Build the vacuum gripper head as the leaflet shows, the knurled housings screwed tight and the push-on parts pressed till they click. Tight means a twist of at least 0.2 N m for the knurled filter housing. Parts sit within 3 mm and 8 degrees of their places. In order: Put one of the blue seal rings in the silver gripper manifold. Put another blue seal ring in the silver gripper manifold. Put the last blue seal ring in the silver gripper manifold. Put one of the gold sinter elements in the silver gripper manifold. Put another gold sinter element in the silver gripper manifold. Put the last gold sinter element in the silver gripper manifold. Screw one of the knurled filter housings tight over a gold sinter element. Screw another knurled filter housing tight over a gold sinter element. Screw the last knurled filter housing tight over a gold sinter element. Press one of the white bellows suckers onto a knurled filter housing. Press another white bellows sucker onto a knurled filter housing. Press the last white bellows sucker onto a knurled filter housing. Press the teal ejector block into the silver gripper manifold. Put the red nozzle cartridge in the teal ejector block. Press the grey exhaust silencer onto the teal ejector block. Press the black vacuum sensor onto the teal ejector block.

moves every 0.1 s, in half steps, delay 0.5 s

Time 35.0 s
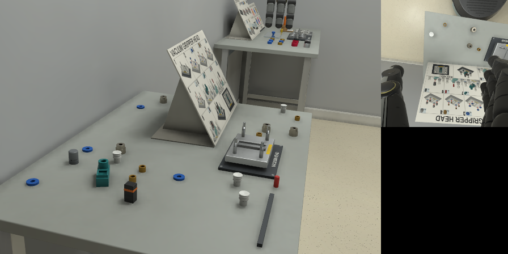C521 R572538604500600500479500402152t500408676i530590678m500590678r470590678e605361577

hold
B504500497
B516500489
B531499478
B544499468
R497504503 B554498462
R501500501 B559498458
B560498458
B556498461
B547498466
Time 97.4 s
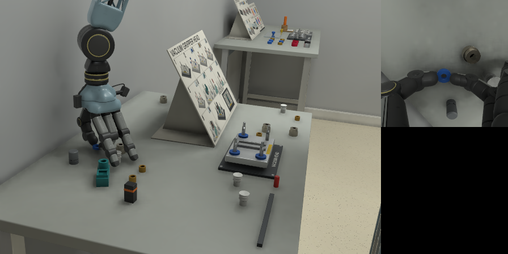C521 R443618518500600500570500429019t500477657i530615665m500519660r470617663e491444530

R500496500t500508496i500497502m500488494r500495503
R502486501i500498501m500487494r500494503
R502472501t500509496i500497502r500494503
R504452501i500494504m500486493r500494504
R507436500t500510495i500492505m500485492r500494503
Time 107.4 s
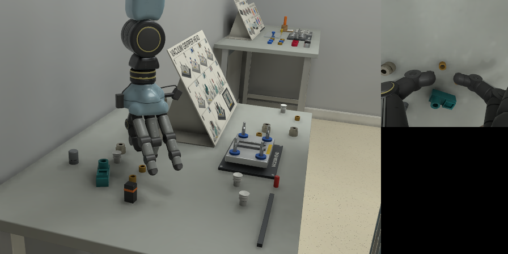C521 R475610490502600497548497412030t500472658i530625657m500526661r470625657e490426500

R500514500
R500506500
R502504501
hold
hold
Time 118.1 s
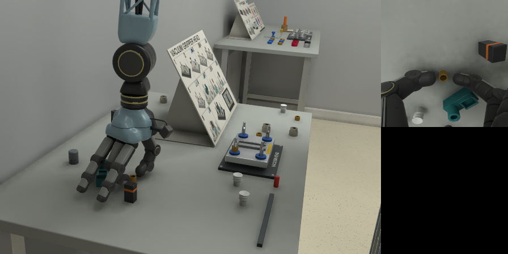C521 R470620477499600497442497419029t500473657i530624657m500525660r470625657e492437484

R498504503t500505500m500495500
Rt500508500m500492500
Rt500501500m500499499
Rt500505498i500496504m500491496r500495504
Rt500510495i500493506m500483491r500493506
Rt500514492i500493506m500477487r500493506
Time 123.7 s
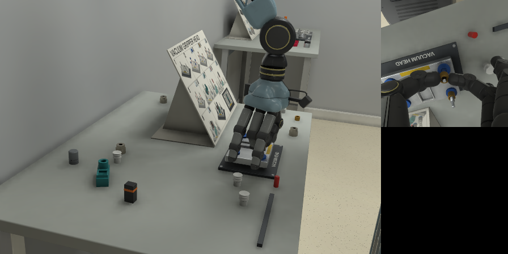C521 R549606500498600497442496419011t500481657i530595676m500516659r470595676e489440517

R500510500
R502510501
hold
hold
R500500500
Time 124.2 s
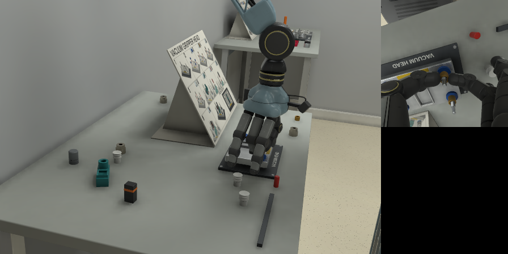C521 R549610500498600497442496419011t500481657i530595676m500516659r470595676e489443517

hold
Rt500506497m500489494
Rt500502499m500496498
R500498500t500499500m500499500
Rm500501500
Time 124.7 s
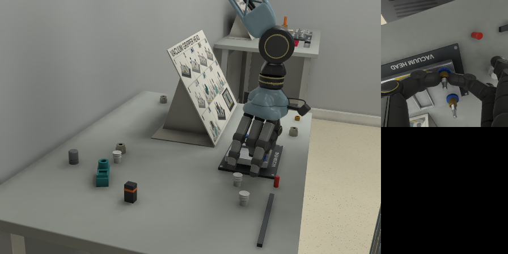C521 R549611500498600497442496419011t500481657i530595676m500516659r470595676e489445517

Rt500499500
hold
R500496500t500497500m500502500
R500486500t500493501i500510495m500506500r500510495
R500472500t500492501i500517491m500508500r500517491e499472502
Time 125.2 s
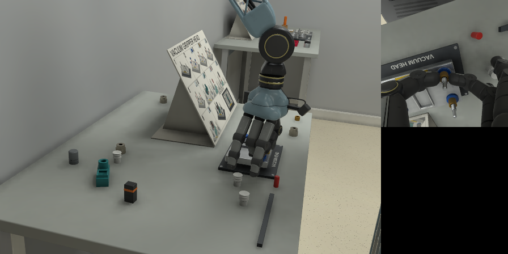C521 R549611500498600497442496419013t500480657i530595676m500517659r470595676e489445517

R500454500t500496500i500519489m500505500r500517490
R504442505t500499500i500516489m500502501r500516489
R515442532500502500500i500512491r500514490e506454535
R530454563500506500500i500509492r500510492e507468574
R543472588500508500500i500506495r500506495e513496607
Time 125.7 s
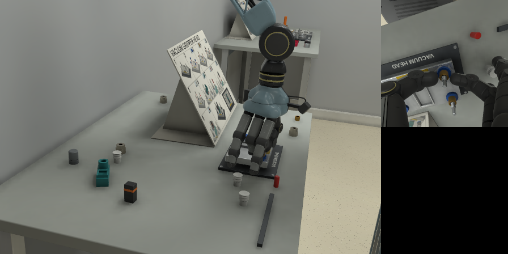C521 R549609500498600497442496419022t500476657i530600674m500521659r470600674e489444517

R549488597500508500500i500503497e519512620
R553496602501508498500i500505496e527518623
R552502603501508498500i500503497
R552502603500510500500i500502498
R550500605500510500500
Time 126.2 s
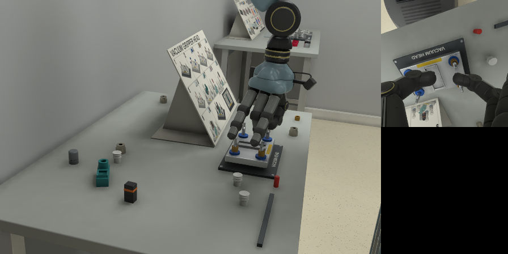C521 R552597506498600497440496420028t500473657i530622660m500525660r470622659e490432524

R550498605500508500500
R552500603500508500500e561496615
R552500603502510501500e567490613
R550502605503510499500e573484608
R550500605501508498500e580478601
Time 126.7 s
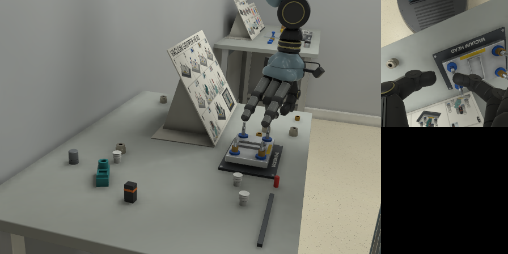C521 R566595535498600497434496425028t500473658i530625657m500525660r470624657e498436556

R552498603500508500500e580472593
R549498604500508500500e584472584
R548502601500508500500e589474580
R547512600501508498500
R545522595501508498500
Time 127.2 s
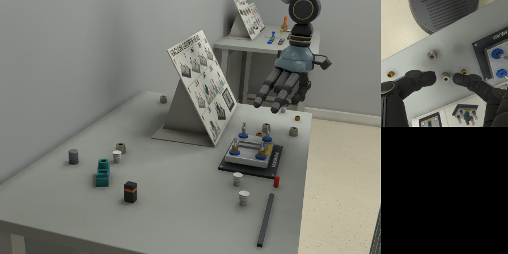C521 R579596562497600498428496430028t500473658i530625657m500525660r470624657e514435586

R537540575500508500500
R526550551
R512552525
R503542509
R500524500
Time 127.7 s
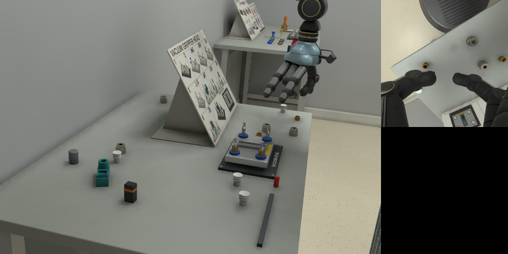C521 R592597589497600498424496435028t500473658i530625657m500525660r470624657e537428609

R500508500
hold
hold
R499510502
R499524504
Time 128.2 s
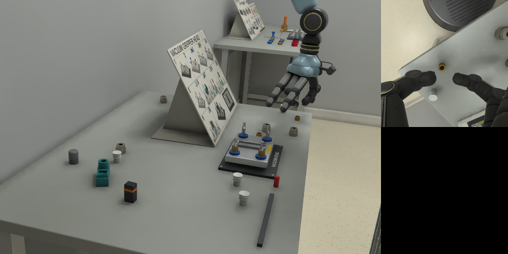C521 R597609598497600497422496438028t500473658i530625657m500525660r470624657e548436617

R500536507
R500538507
R501536503
R500532500
R500524500
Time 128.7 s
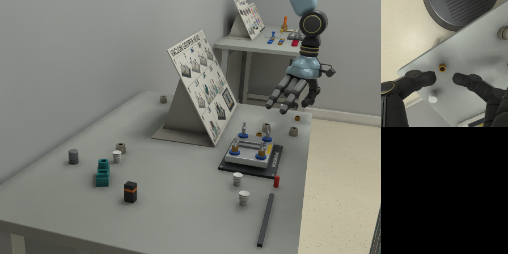C521 R597610598497600498422496438028t500473658i530625657m500525660r470624657e548438617

R499516502
hold
hold
hold
R498502499t500503500m500496500
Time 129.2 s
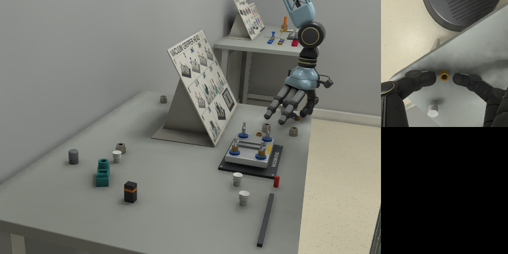C521 R597620599497600497422496438028t500473658i530625657m500525660r470624657e549447618

Rt500505500m500495500
R498502499m500495500
Rm500495500
Rt500503501m500495500
Rm500496500
Rt500503500
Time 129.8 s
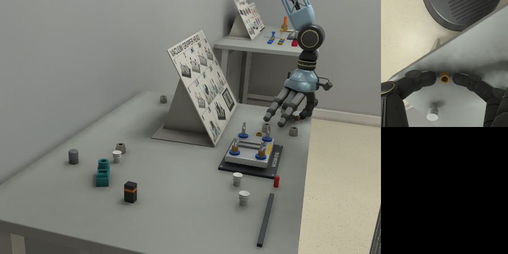C521 R597621600497600498422496438027t500474658i530625657m500524660r470624657e549449617

Rt500501498i500499501m500495497r500499501
R498500499500502500500t500507495i500494505m500485491r500494505
R500494500t500512493i500493506m500478486r500493506
R500482500t500513493i500492506m500479487r500492506
R500472500t500513494i500492506m500480489r500492506
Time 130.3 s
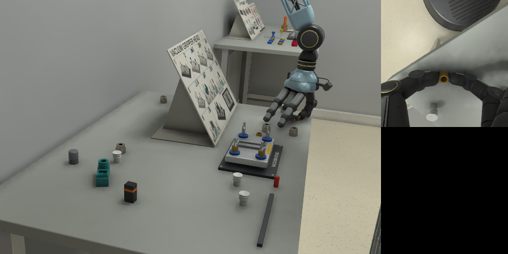C521 R597621600497600498422496438015t500479658i530625657m500517660r470624657e549449617

R499456497i500492506r500492506
R498442496t500511495i500492505m500482490r500492505
R494424491t500510495i500492505m500483491r500492505e492424494
R485414483t500509496i500492505m500485492r500492505e489416488
R472412467t500508497i500492505m500486493r500492505e472412474
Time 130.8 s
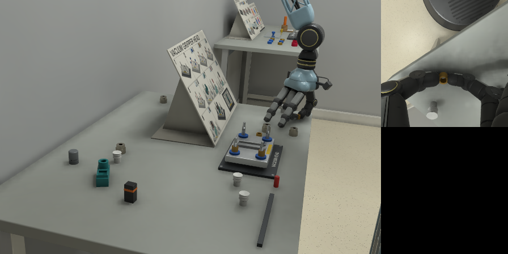C521 R596620600497600498421496438011t500480656i530618662m500514658r470618663e548447617

R459422449t500507497i500492505m500487494r500492504e460426462
R444444432500502500500i500494503m500488494
R434468423t500506497m500489494r500496502
R428488417498502499500r500496502
R427498414498502499500t500505498i500498501m500490495r500497501
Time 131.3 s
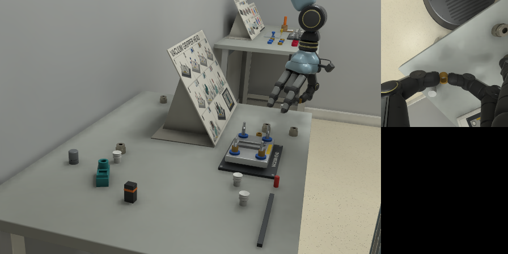C521 R595606598497600498421496438010t500481657i530607670m500514659r470607670e546431616

R427500414500504500500i500497501
R429500415
R428500417499502502500
R427500414
R427500414500502500500
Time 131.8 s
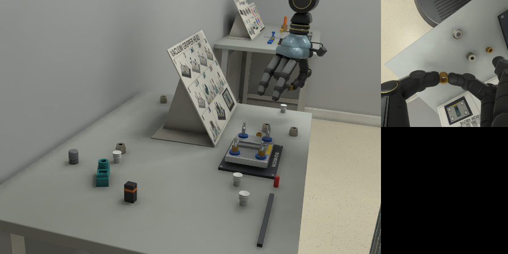C521 R580590581497600498420497439011t500480657i530597675m500515660r470597676e530420601

R427500414500502500500e448488408
R430504418
R435510424499502502500
R445520438
R456530450
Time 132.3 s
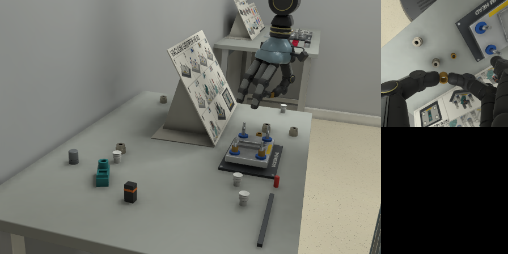C521 R562590559497600498419496442011t500480657i530594677m500514660r470594676e511420579

R475536472
R491536492
R501522503
R501508503500502500500
hold
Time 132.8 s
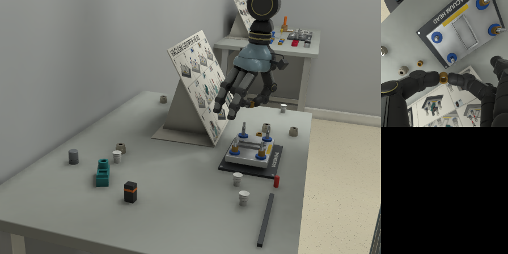C521 R544593538497600498418496443011t500480657i530594676m500514660r470595676e499419556

hold
hold
R501504498
R501508498
R501510498
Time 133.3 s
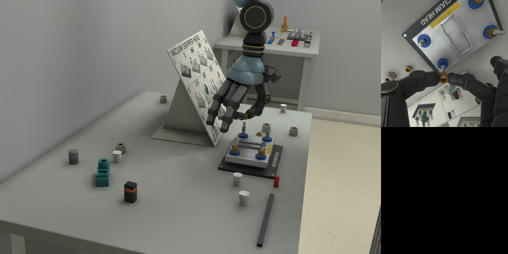C521 R541599535497600498418496443011t500480657i530594676m500514660r470595676e497426552

R502510501
R502510501
R500512500
R500512500
R500512500
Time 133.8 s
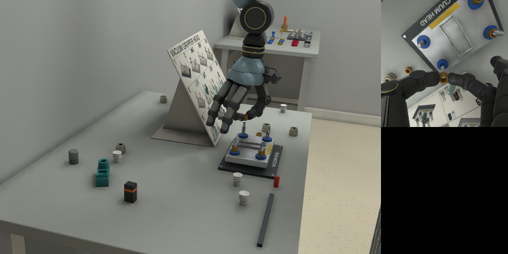C521 R541600535497600498417496444011t500480657i530594676m500514660r470595676e497427552

R500510500
R500510500
R500512500
R502512501
R502512501
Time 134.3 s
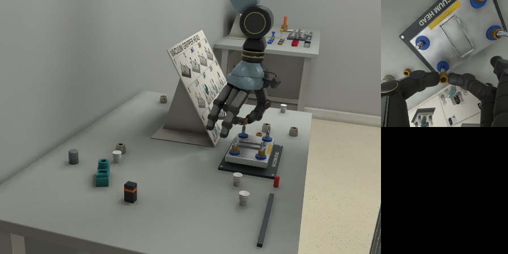C521 R541603535497600498417497444011t500480657i530594676m500514660r470595676e496430552

R500510500
R500510500
R500510500
R500512500
R500510500
